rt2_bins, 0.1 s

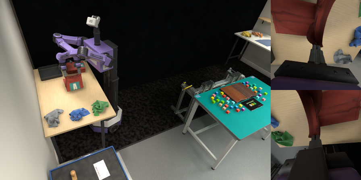R 282 -26 1019, 5 15 -99, -26 -95 -16, 3. L 424 -64 1020, 3 15 -99, 26 95 15, 2. Base. Camera 951 1550 2219, -53 -54 -65, -76 65 8

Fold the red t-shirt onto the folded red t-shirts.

0 128 129 128 126 128 131 251 128 132 128 128 128 130 255 128 128 126
